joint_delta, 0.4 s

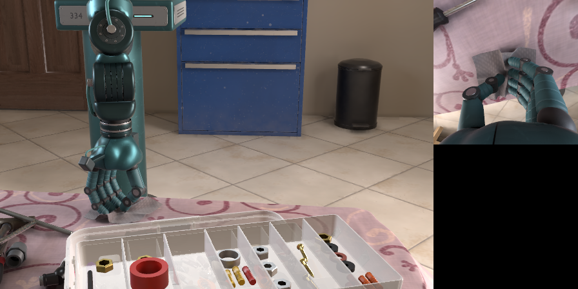R joints -15 83 77 1 21 124, 618 157 437, -1 -1 -100, -33 -94 1, 6, tips 0 -11 141, 35 12 145, 12 12 145, -12 12 145, -35 12 145. Camera 1595 414 886, -95 -6 -31, -7 100 0

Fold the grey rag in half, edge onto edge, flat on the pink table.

R499493507501501500526t500485504i500513502m500512502r500513502l500513502
